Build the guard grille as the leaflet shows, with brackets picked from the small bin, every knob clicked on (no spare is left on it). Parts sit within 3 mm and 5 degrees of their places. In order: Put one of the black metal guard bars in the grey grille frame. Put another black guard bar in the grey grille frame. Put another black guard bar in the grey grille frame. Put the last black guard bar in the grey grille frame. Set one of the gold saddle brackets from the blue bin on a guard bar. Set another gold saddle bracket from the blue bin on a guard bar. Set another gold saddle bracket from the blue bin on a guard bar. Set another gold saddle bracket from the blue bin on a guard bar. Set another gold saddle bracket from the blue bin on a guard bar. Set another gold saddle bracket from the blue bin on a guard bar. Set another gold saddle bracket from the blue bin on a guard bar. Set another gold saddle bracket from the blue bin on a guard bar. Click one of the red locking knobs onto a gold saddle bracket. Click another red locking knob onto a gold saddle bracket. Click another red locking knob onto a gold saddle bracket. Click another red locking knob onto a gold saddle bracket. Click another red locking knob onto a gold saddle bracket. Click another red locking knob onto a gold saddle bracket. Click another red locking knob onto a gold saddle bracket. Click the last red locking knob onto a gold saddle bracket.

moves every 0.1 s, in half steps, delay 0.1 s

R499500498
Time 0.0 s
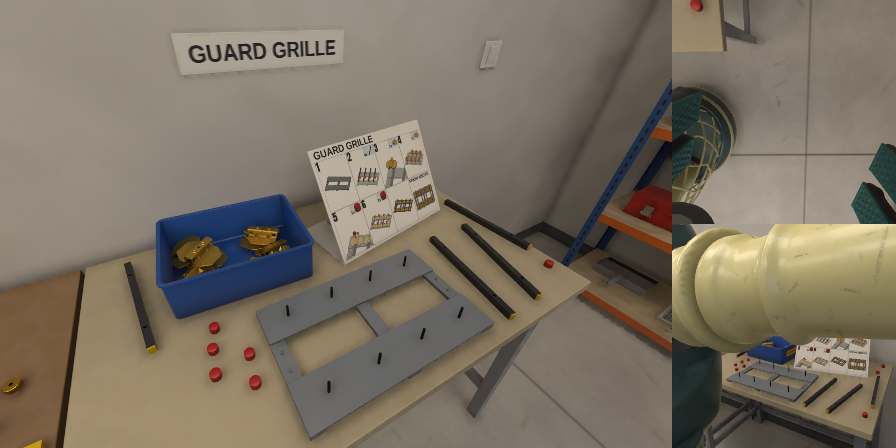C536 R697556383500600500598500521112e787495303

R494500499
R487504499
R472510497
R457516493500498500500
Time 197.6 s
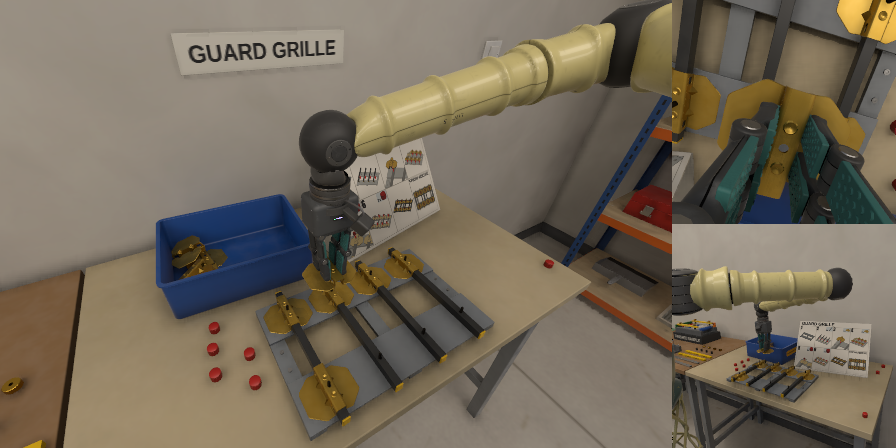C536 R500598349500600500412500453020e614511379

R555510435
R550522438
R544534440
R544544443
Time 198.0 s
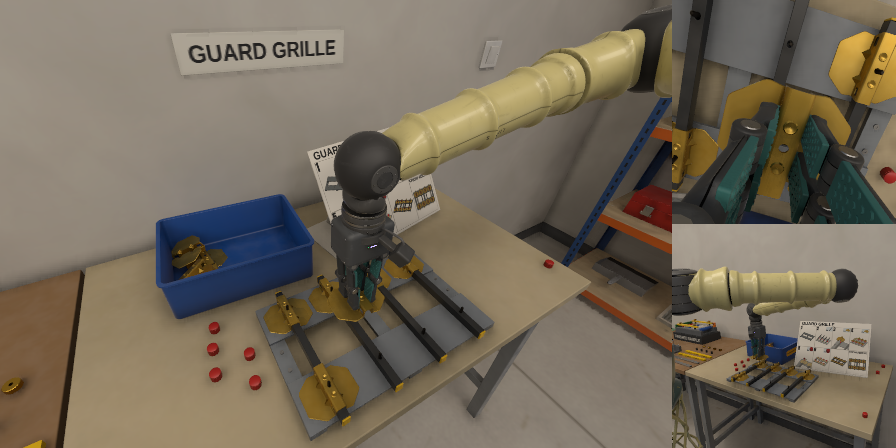C536 R511601335500600501412500452020e620513377

R541548449
R532546462
R521544474
R508540487
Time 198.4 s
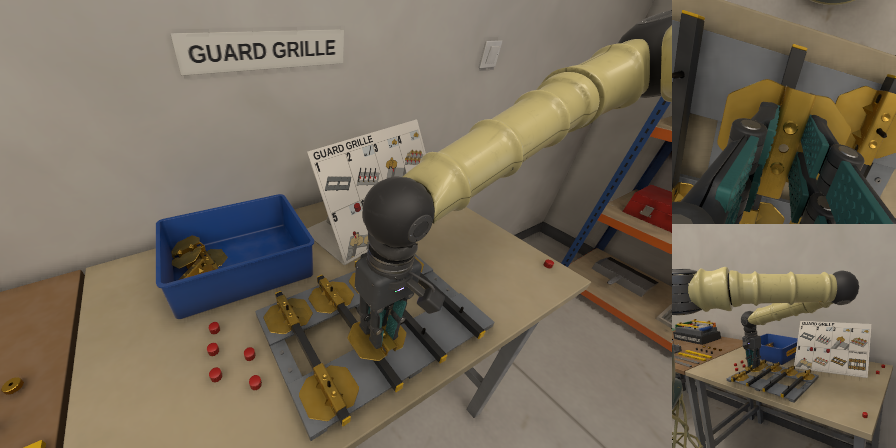C536 R520613325500600500412500452020e620514377

R502534496
R499524498
R499514498
R501508497
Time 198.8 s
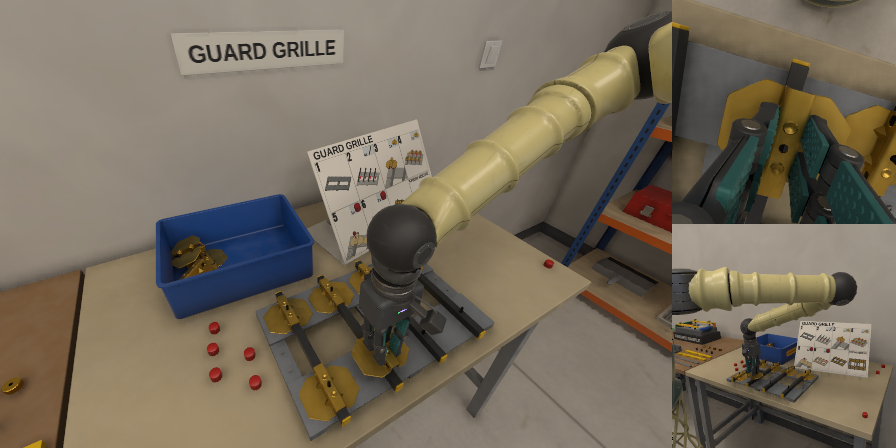C536 R520619325500600500412500452020e617515378

R502506499
R502504499
R502504499
R502506499
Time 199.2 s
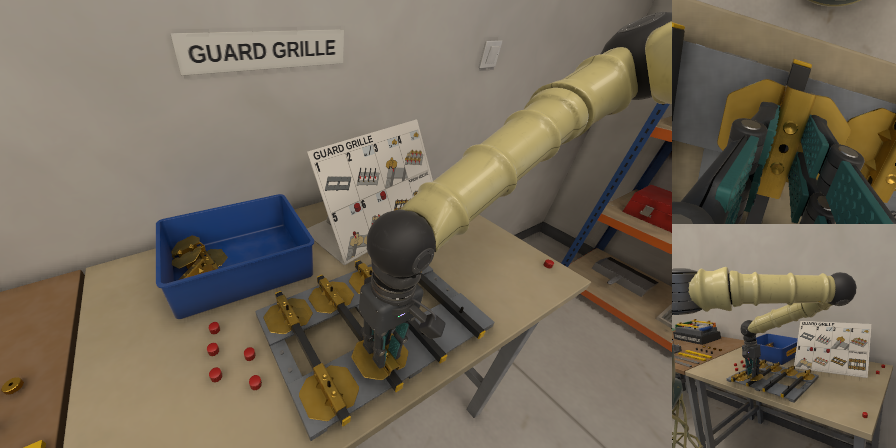C536 R520620325500600500412500452020e617515378

R500504500
R500502500
R500502500
R500502500
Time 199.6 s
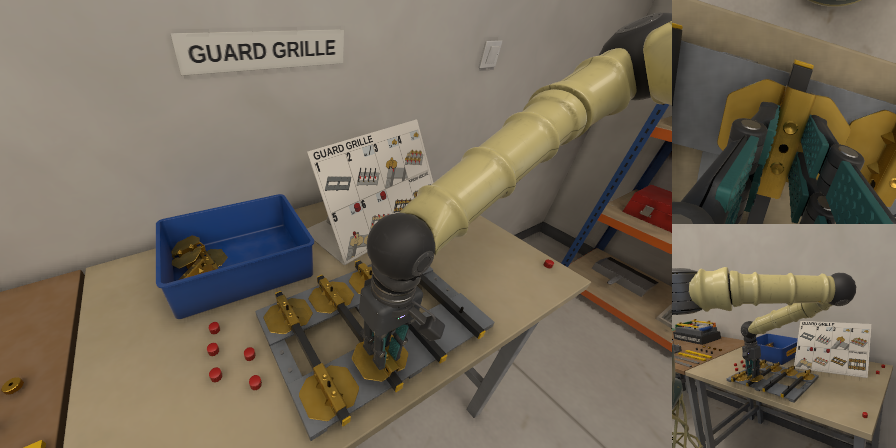C536 R520622325500600500412500452020e616515378

hold
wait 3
R499500498
R499502498
R499502498
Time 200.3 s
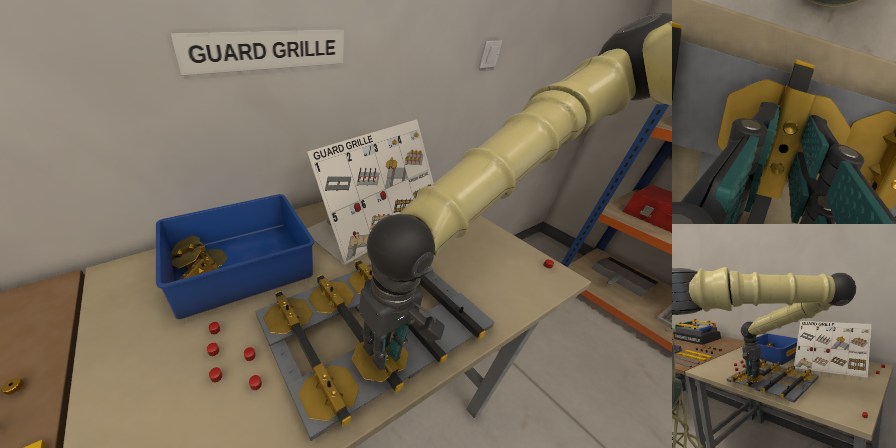C536 R520622325500600500412500452020e616515378

R500502500
R500502500
R499504498
R499506498
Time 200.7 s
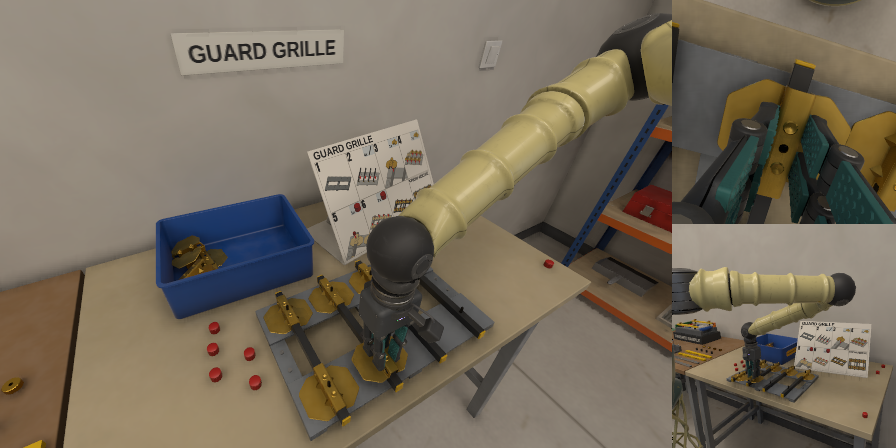C536 R520623325500600500412500452020e615515378

R499510498
R499498498500500500500
hold
hold
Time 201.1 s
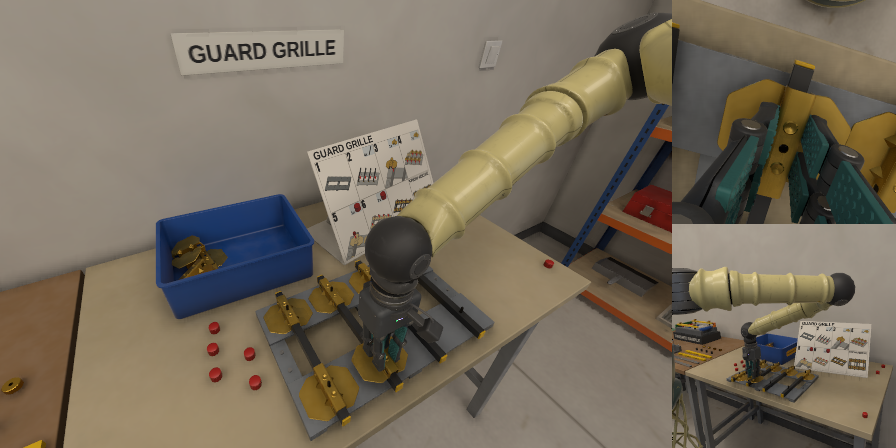C536 R520623325501600500412501452020e615515378

hold
hold
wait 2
R502498499
R503498501
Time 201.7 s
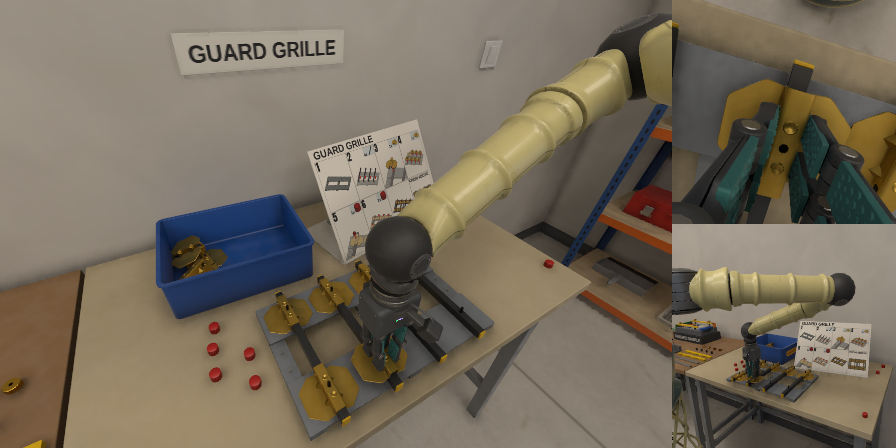C536 R520623325501600500412501452020e615515378

R503500501
R500504500
R500506500
R500510500
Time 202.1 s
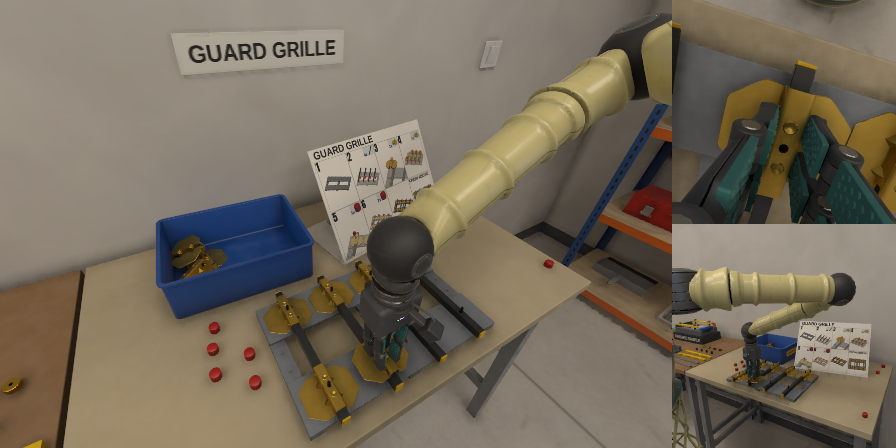C536 R520623325500600500412500452020e616515378

R500500500
R500498500500500500500
hold
hold
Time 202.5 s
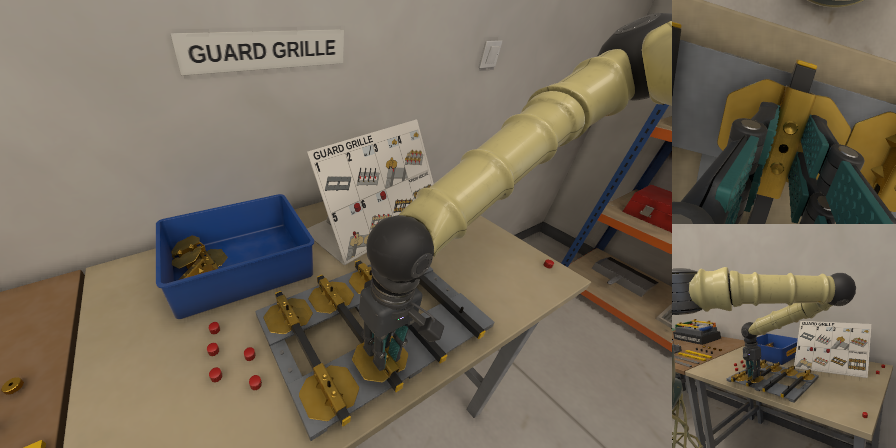C536 R520623325500600500412500452020e616515378

hold
hold
hold
R502500499
R502502499
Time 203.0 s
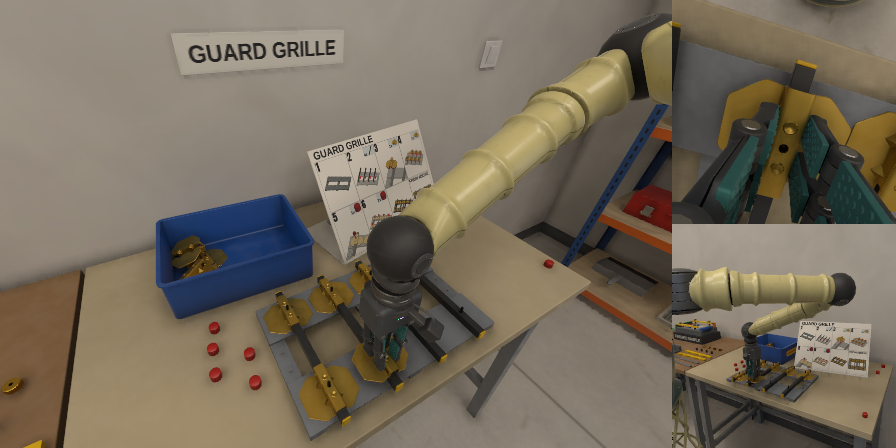C536 R520623325500600500412500452020e616515378

hold
R499502498
hold
hold
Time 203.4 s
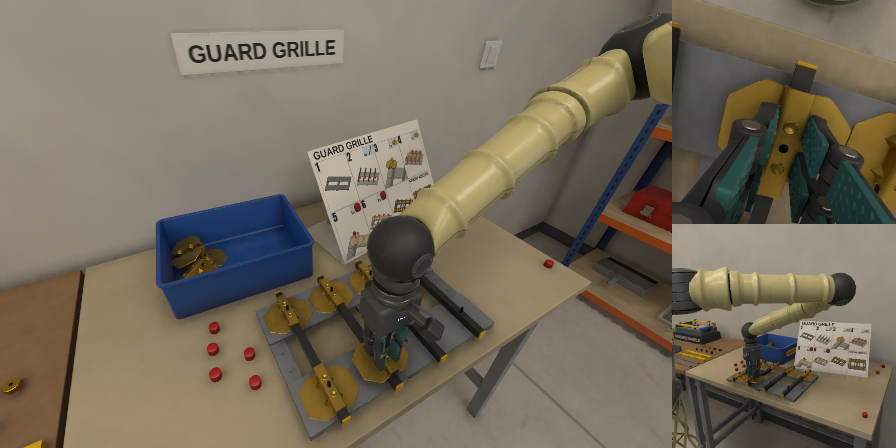C536 R520623325500600500412500452020e616515378

hold
hold
hold
hold
hold
hold
R499502498
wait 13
R499500498
hold
hold
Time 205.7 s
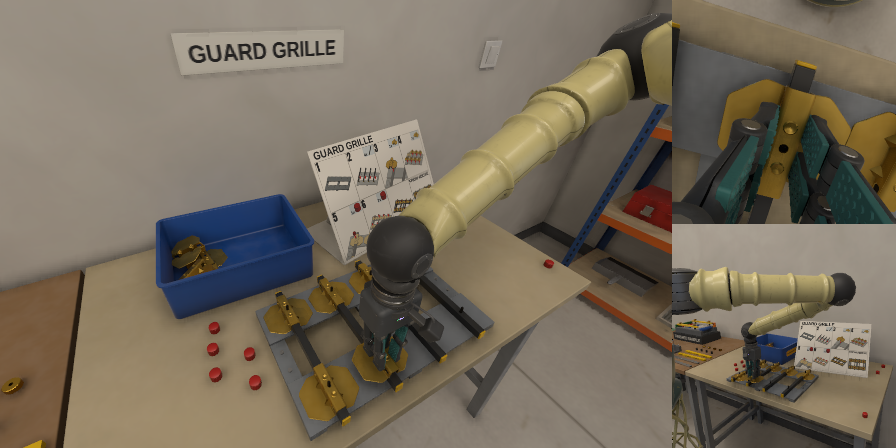C536 R520623325500600500412500452020e616515378

R499500498
hold
R499500498
hold
R499502498
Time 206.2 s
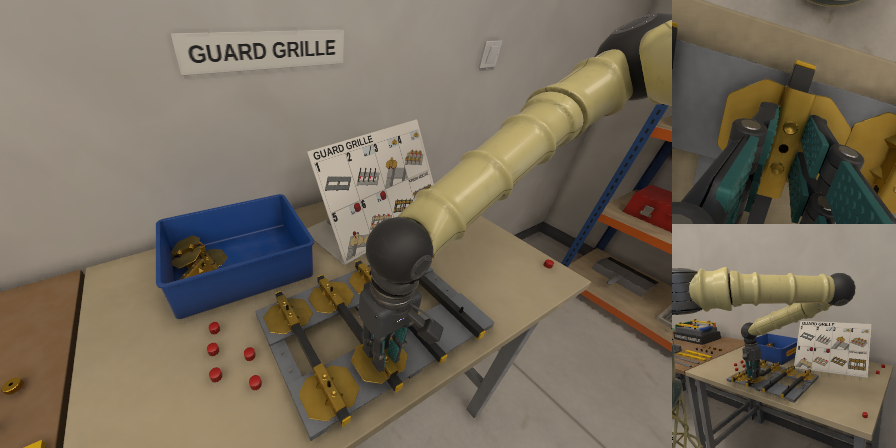C536 R520623325500600500412500452020e615515378

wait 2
R499500498
hold
R502502499
hold
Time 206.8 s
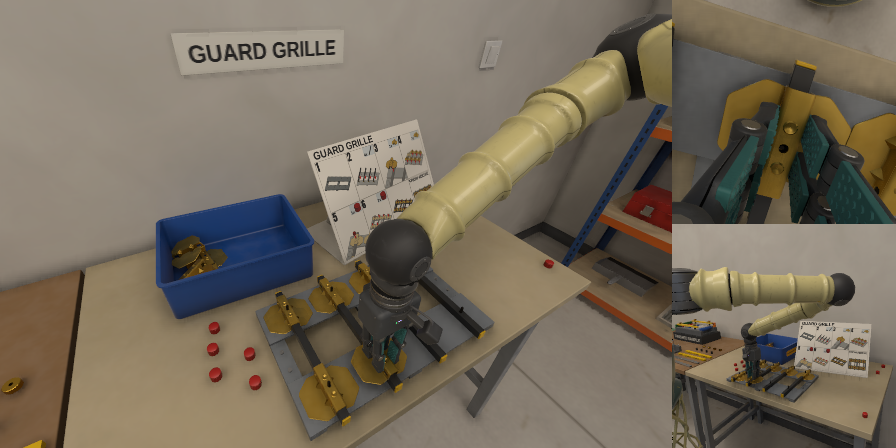C536 R520624325500600500412500452020e615516378

hold
R499500498
hold
R499502498
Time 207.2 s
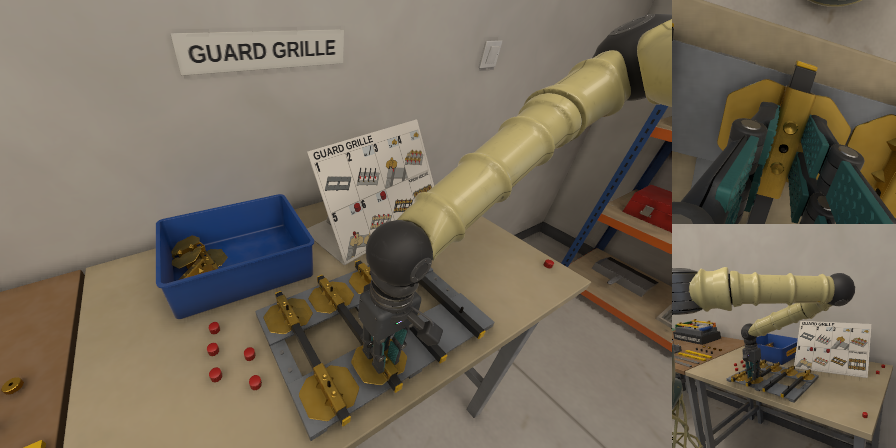C536 R520624325500600500412500452020e615516378

hold
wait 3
R502500499
hold
R503502501
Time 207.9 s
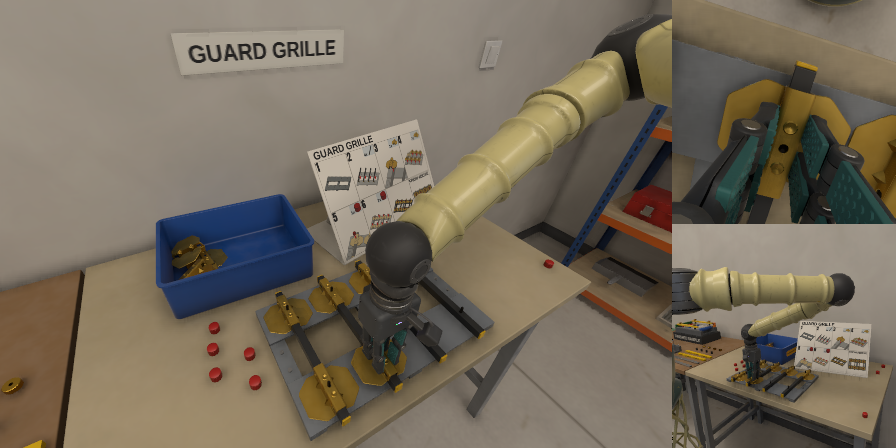C536 R520625325500600500412500452020e615516378

hold
R500504500
R500506500
R500506500
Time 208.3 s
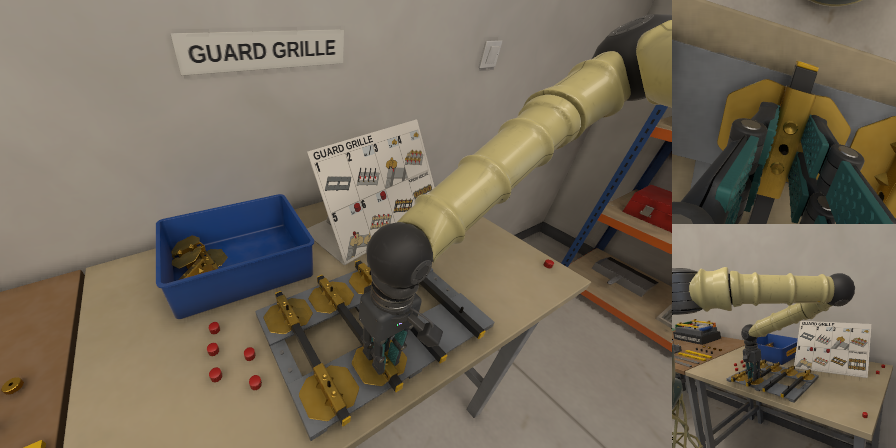C536 R520626325500600500412500452020e614516379

R500506500
R500506500
hold
R500498500
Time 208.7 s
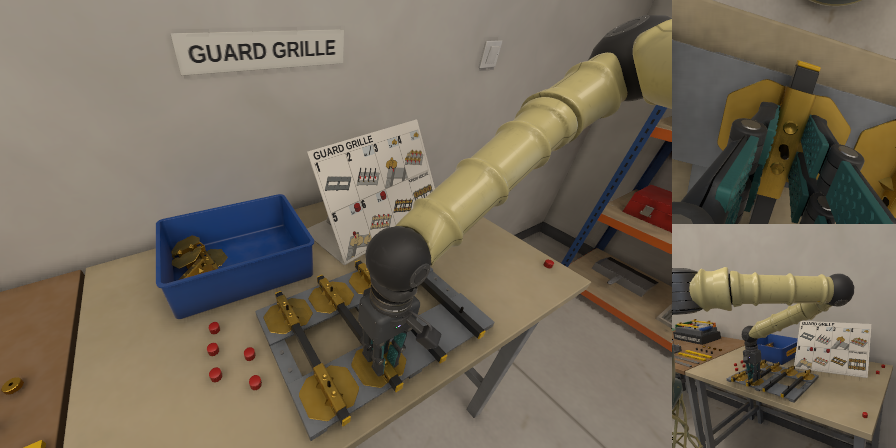C536 R520627325500600500412500452020e614516379

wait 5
R502500499500500500516
hold
hold
hold
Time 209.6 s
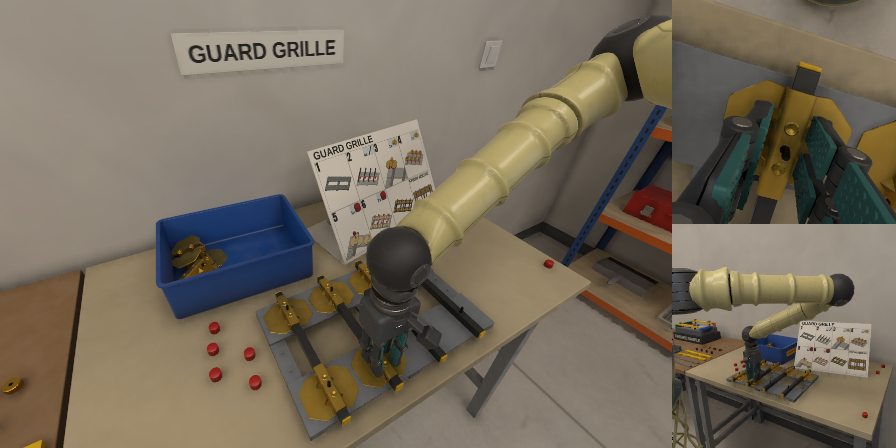C536 R521627325500600500412500452036e614516379

hold
hold
R499490498
R499478498
R500458500
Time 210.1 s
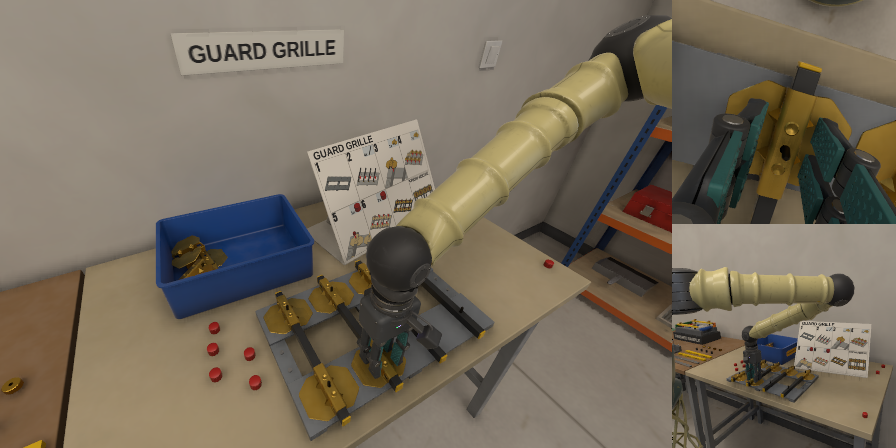C536 R520626325500600500412500452036e615516378

R498442501
R492434510
R480432520500498500503
R455442541500498500503
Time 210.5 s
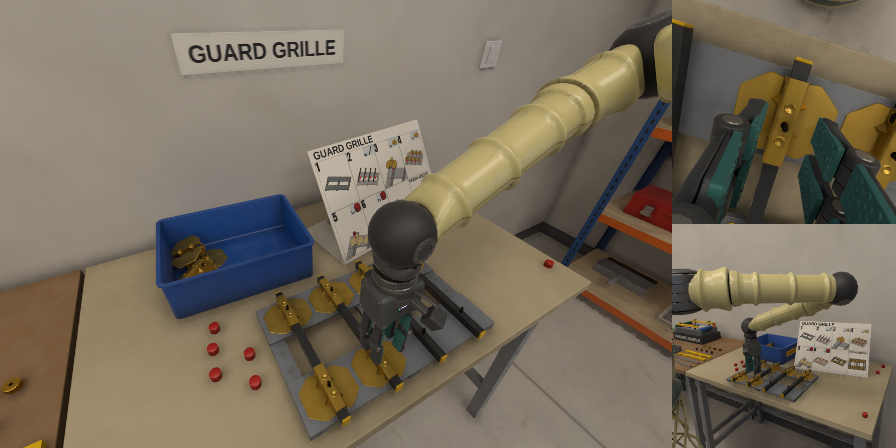C536 R519613327500600500413500452036e621514377

R432454557502498499494
R419460563501496497500
R416462562499496498492
R420464560500498500500
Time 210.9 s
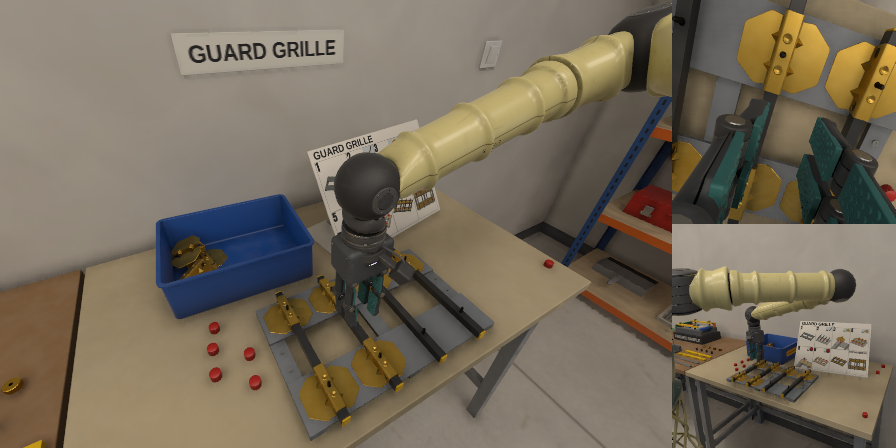C536 R505603339501600500414500449031e611511379

R424470562501498502496
R419478566501496502500e440492511
R415488568503494501497
R414496569503494501500
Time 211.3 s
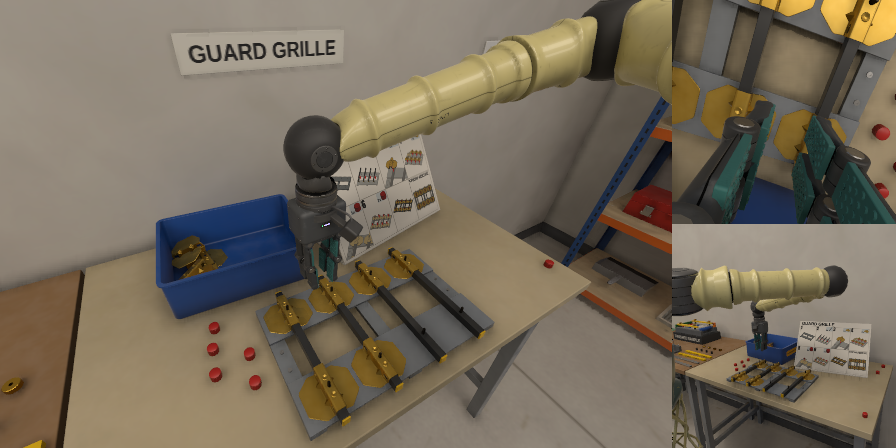C536 R487598353500600499415500447024e598508382

R412500570501496502497
R414500569501496502500
R415496568501494502497e425500502
R415494568503494501500
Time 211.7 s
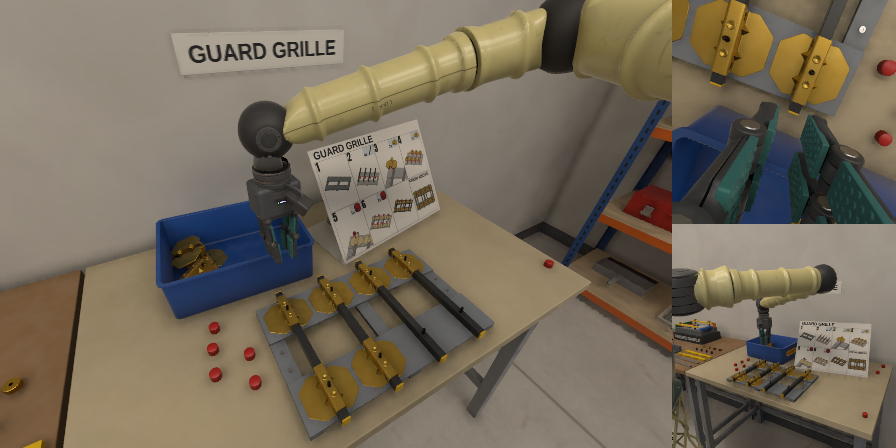C536 R468597368500600499417500444018e581507383

R415496568503496501497
R414498566501496502500
R415500563501494502497
R418504564503494501500
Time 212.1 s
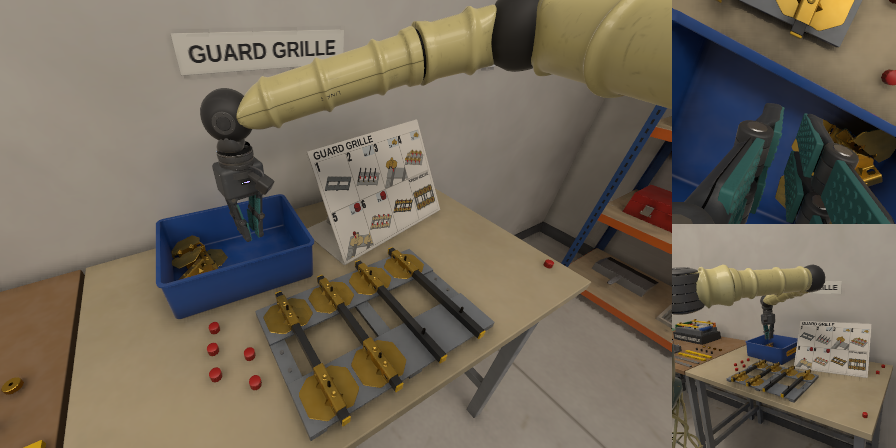C536 R450597383501600499419500441012e563506381

R423510565503496501497
R431528555e424522483
R440550544502498503494
R451570535
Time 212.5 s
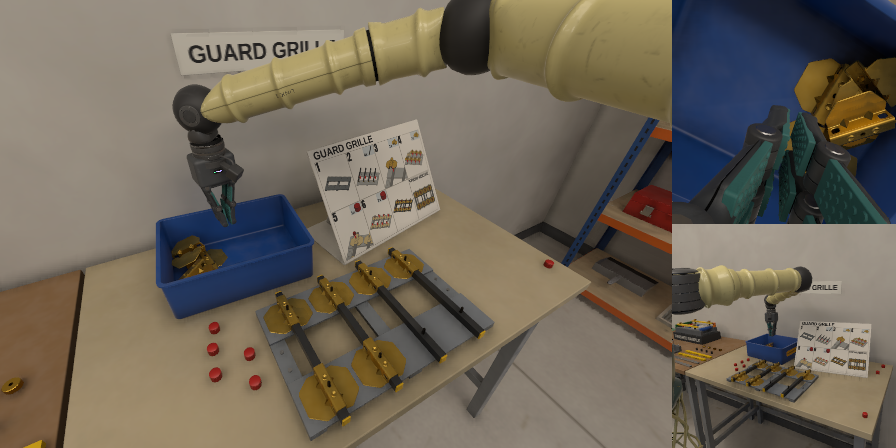C536 R433601396501600499421500439003e545510377

R458576527
R472570516
R486558507503500501500
R496548501
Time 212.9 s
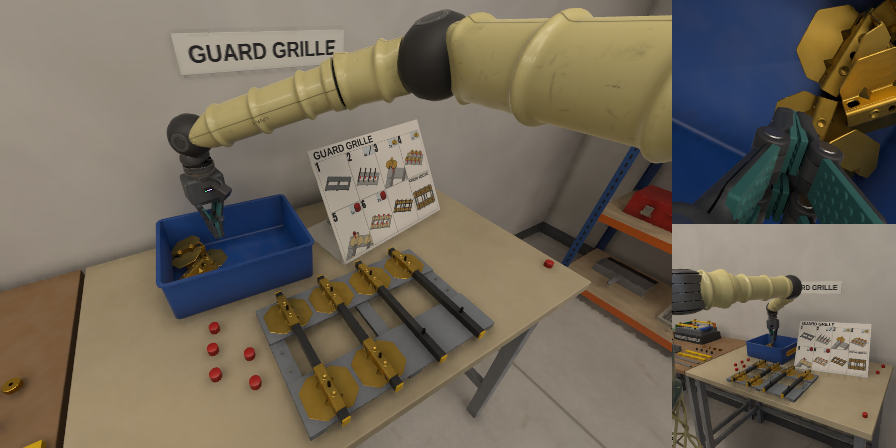C536 R425617401501600499421500438000e534518373

R499544498
R498536497
R499528498
R499516498
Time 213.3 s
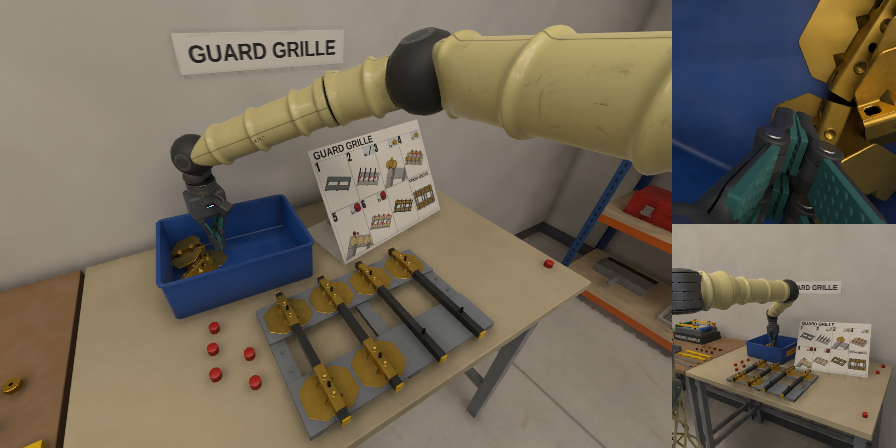C536 R425626401500600500421500438000e532522372

R502510499
hold
hold
hold
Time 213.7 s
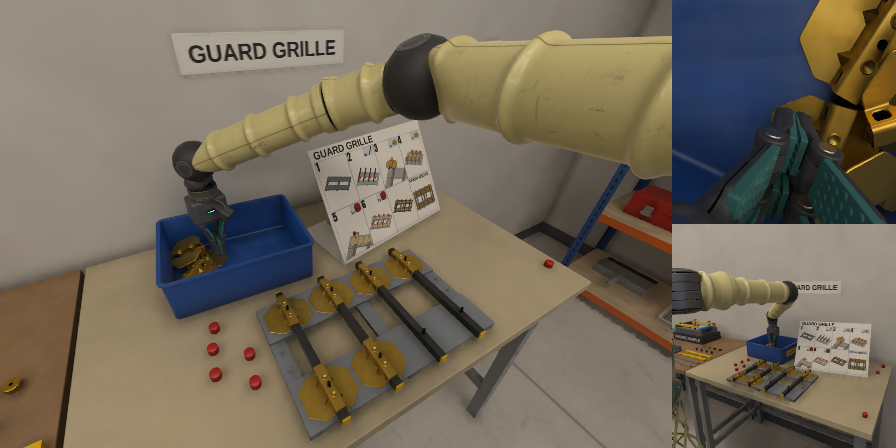C536 R425627401500600500421500438000e531522372

hold
R502500499
R502502499
R499504498
R498504497
R499506498
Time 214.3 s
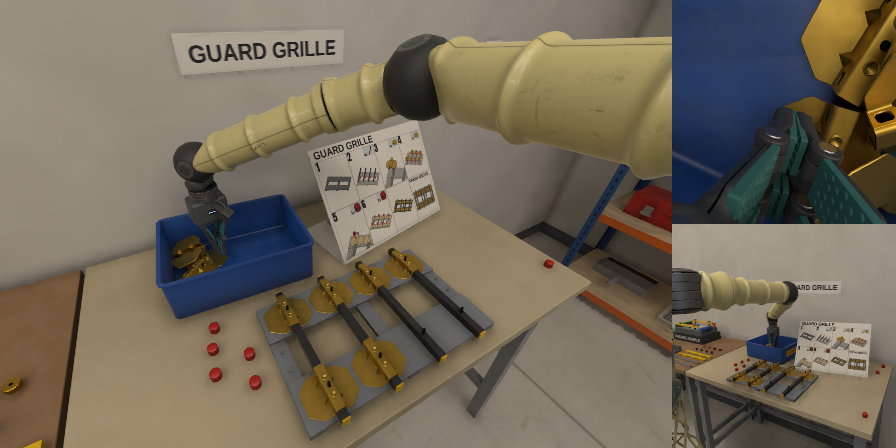C536 R425628401500600500421500438000e531523372

R500508500
R498510501
R497510499
R499508498
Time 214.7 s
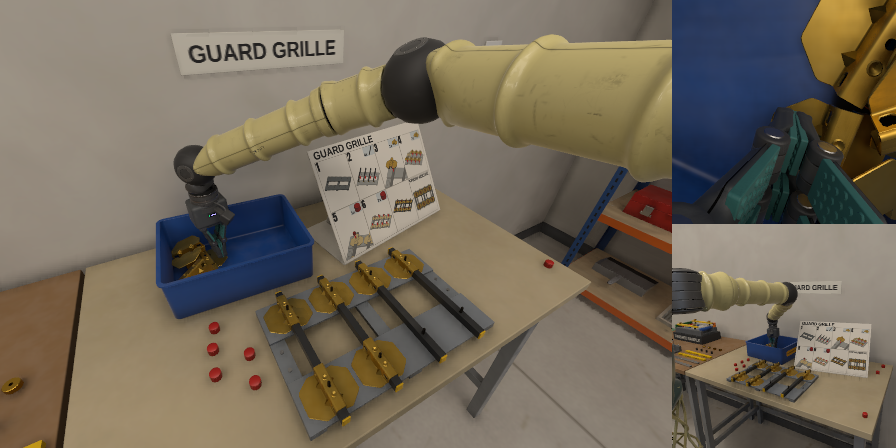C536 R425630401500600500421500438000e530524371

R499508498
R500508500
R499508498
R501508497
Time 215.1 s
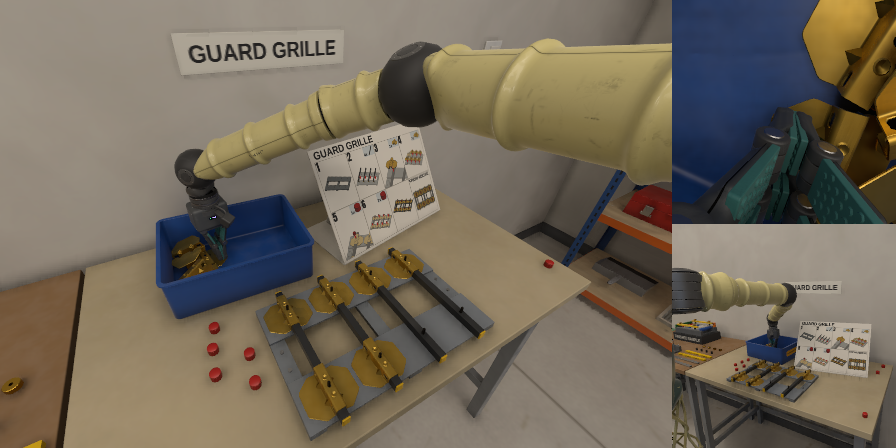C536 R424632402500600500421500438000e530525371

R501506497
R499498498
hold
R502498499
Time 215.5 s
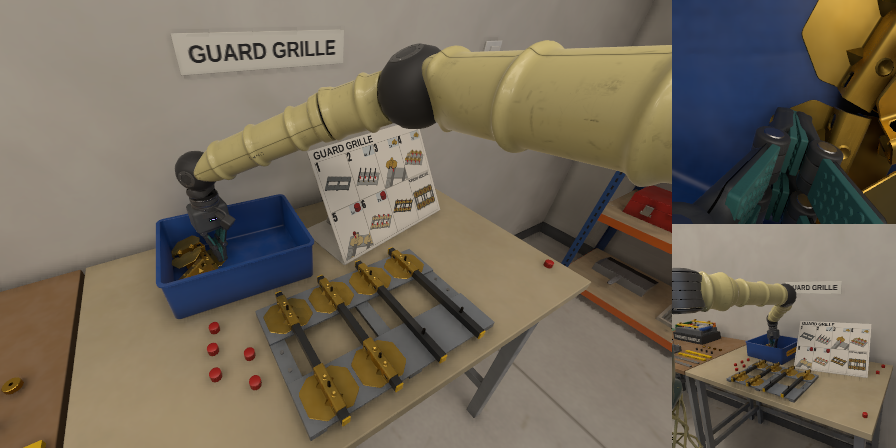C536 R424633401500600500421500438000e529525371

hold
hold
R499500498
hold
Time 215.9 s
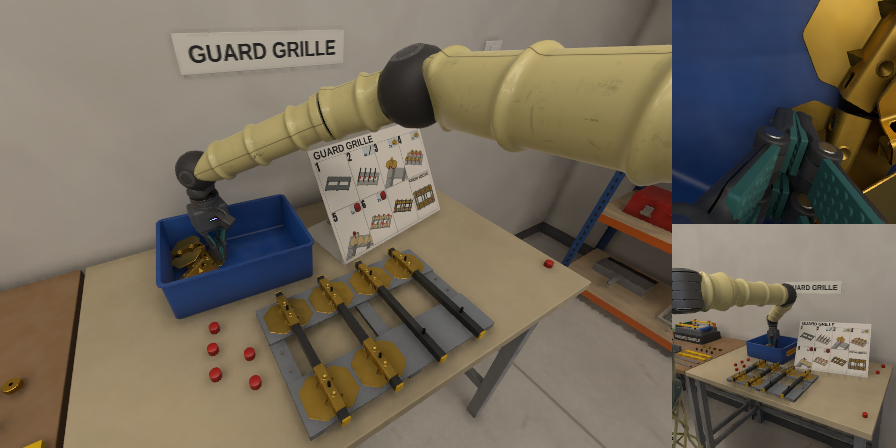C536 R424633401500600500421500438000e530525371

R499502498
R500504500
R500506500
hold
